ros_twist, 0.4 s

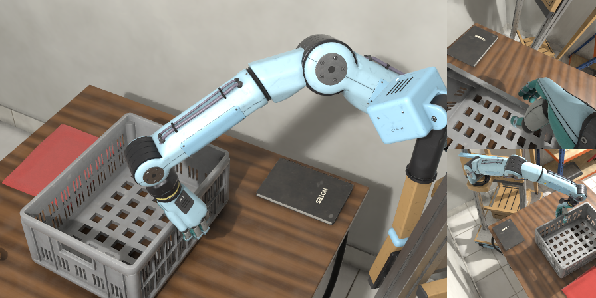R 413 556 872, 50 5 -86, -62 -68 -40, 48, tips 15 18 125, 21 81 126, 4 81 125, -13 81 121, -27 78 109. Camera -519 763 1935, 70 -22 -67, -29 -96 2

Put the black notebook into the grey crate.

twist: {linear: {x: 0.001, y: 0.000, z: 0.047}, angular: {x: 0.00, y: 0.00, z: 0.00}}
gripper: {position: 0.051}
thumb: {thumb_x: 0.000, thumb_y: 0.000, thumb_z: 0.000}
index: {index_x: 0.000, index_y: -0.009, index_z: 0.000}
middle: {middle_x: 0.000, middle_y: -0.008, middle_z: 0.000}
ring: {ring_x: 0.000, ring_y: -0.006, ring_z: 0.000}
little: {little_x: 0.000, little_y: 0.000, little_z: 0.000}
